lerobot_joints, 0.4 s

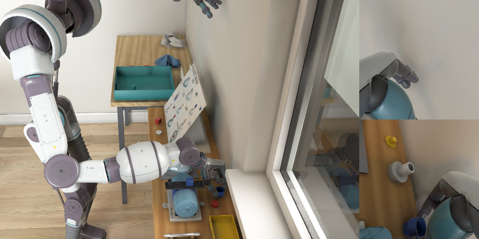R joints 34 34 -33 92 37 -51 -36, 747 -228 31, 39 -26 -88, 56 83 0, 16, tips 21 33 152, 23 84 154, 9 54 89. L joints -25 147 53 129 -111 95 6, 624 168 637, 82 -6 -57, -11 -99 -4, 119, tips 21 13 152, 30 -130 154, 6 -130 154. Torso joints 560. Camera 773 -1442 1131, -14 83 -54, 98 19 4
{"right_j1.pos": 33.9, "right_j2.pos": 34.2, "right_j3.pos": -33.1, "right_j4.pos": 92.1, "right_j5.pos": 37.4, "right_j6.pos": -51.0, "right_j7.pos": -36.0, "right_grip.pos": 13, "right_thumb_x.pos": 21.3, "right_thumb_y.pos": 32.9, "right_thumb_z.pos": 152.2, "right_index_x.pos": 23.3, "right_index_y.pos": 83.8, "right_index_z.pos": 154.0, "right_middle_x.pos": 8.9, "right_middle_y.pos": 53.8, "right_middle_z.pos": 88.5, "left_j1.pos": -25.0, "left_j2.pos": 146.9, "left_j3.pos": 52.6, "left_j4.pos": 128.9, "left_j5.pos": -111.5, "left_j6.pos": 94.8, "left_j7.pos": 5.7, "left_grip.pos": 100, "left_thumb_x.pos": 21.4, "left_thumb_y.pos": 13.5, "left_thumb_z.pos": 151.9, "left_index_x.pos": 29.9, "left_index_y.pos": -129.6, "left_index_z.pos": 153.6, "left_middle_x.pos": 5.8, "left_middle_y.pos": -130.1, "left_middle_z.pos": 154.5, "t1.pos": 560.3}

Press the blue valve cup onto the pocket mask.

{"right_j1.pos": 34.1, "right_j2.pos": 35.0, "right_j3.pos": -32.6, "right_j4.pos": 95.1, "right_j5.pos": 37.2, "right_j6.pos": -53.5, "right_j7.pos": -34.4, "right_grip.pos": 1, "right_thumb_x.pos": 23.5, "right_thumb_y.pos": 55.7, "right_thumb_z.pos": 146.2, "right_index_x.pos": 26.1, "right_index_y.pos": 60.8, "right_index_z.pos": 147.0, "right_middle_x.pos": 8.9, "right_middle_y.pos": 53.9, "right_middle_z.pos": 81.9, "left_j1.pos": -25.0, "left_j2.pos": 146.9, "left_j3.pos": 52.6, "left_j4.pos": 129.0, "left_j5.pos": -111.4, "left_j6.pos": 94.8, "left_j7.pos": 5.8, "left_grip.pos": 100, "left_thumb_x.pos": 21.4, "left_thumb_y.pos": 13.5, "left_thumb_z.pos": 151.9, "left_index_x.pos": 29.9, "left_index_y.pos": -129.5, "left_index_z.pos": 153.6, "left_middle_x.pos": 5.8, "left_middle_y.pos": -130.0, "left_middle_z.pos": 154.5, "t1.pos": 560.3}
